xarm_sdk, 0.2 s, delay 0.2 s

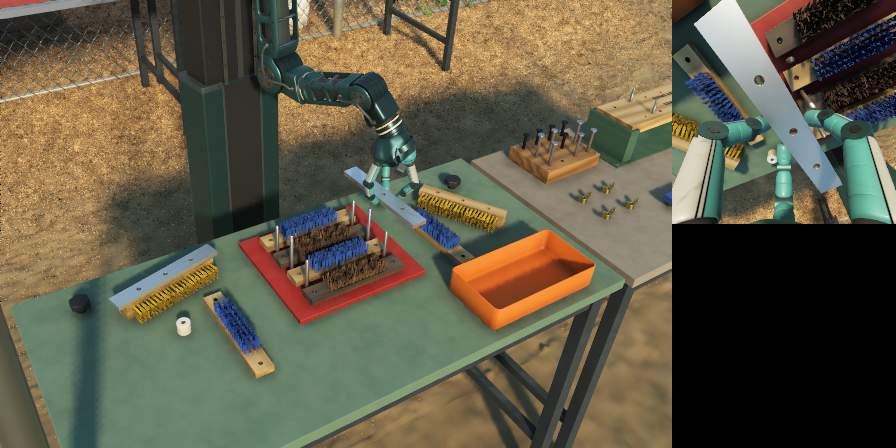R 413 51 137, 0 -3 -100, -92 -40 2, 39, tips 0 -25 150, 30 18 153, -21 12 150. Base. Camera 1287 -924 1044, -58 54 -61, 66 75 4
arm.set_servo_cartesian([412.5, 51.4, 137.1, 179.1, -1.7, -66.4])
arm.set_gripper_position(227)
arm.move_thumb(0.0, -25.1, 149.8)
arm.move_index(30.4, 17.5, 152.9)
arm.move_middle(-20.7, 11.9, 149.8)
base.move(0.0, 0.0, 0.0)

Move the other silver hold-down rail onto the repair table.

arm.set_servo_cartesian([424.8, 139.9, 117.0, 178.8, -1.7, -57.1])
arm.set_gripper_position(141)
arm.move_thumb(0.0, -19.3, 147.4)
arm.move_index(11.2, 6.5, 144.9)
arm.move_middle(-11.7, 6.9, 145.8)
